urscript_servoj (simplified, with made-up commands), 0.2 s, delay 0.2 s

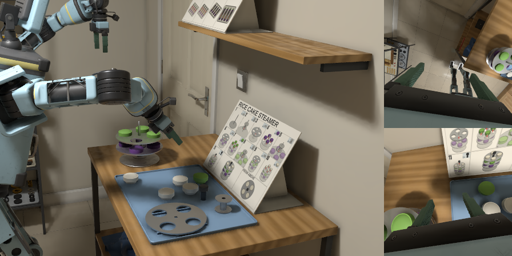R joints 125 48 -124 110 -124 52 77, 575 -258 134, 61 0 -79, 1 -100 0, 69. L joints 135 45 -88 81 -72 115 -139, 481 310 402, 0 0 -100, 0 -100 0, 110. Torso joints 484. Base. Camera -163 -1718 725, 46 83 -32, 88 -48 2
right: servoj([2.1846, 0.8332, -2.1638, 1.9118, -2.1566, 0.9091, 1.3368])
right: rq_move(96)
left: servoj([2.3528, 0.7870, -1.5365, 1.4165, -1.2505, 2.0087, -2.4327])
left: rq_move(0)
set_torso([0.484])
set_base([0.000, 0.000, 0.0000])

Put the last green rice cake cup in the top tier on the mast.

right: servoj([2.0984, 0.9753, -2.1552, 1.6608, -1.7770, 0.6751, 0.5742])
left: servoj([2.3506, 0.7865, -1.5374, 1.4160, -1.2510, 2.0076, -2.4335])
set_base([0.000, 0.000, -0.0001])
